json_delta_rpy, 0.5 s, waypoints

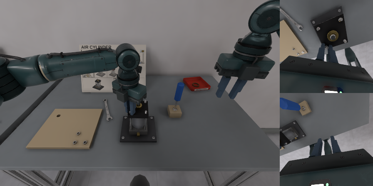R 420 -273 256, 0 0 -100, -17 -99 0, 28. L 441 36 159, 0 0 -100, -56 -83 0, 12. Base. Head 0 38. Camera 116 0 497, 79 0 -62, 0 -100 0

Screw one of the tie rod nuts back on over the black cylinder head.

{"right": {"position": {"x": -0.1, "y": -0.1, "z": 0.0}}, "left": {"position": {"x": -1.1, "y": -0.2, "z": 1.0}, "rotation": {"roll": -0.2, "pitch": -0.1, "yaw": -18.3}, "grip": 0.25}, "base": {"forward": 0.2, "left": 0.0, "turn_left": 0.0}, "head": {"pan": 0.1, "tilt": -0.1}}
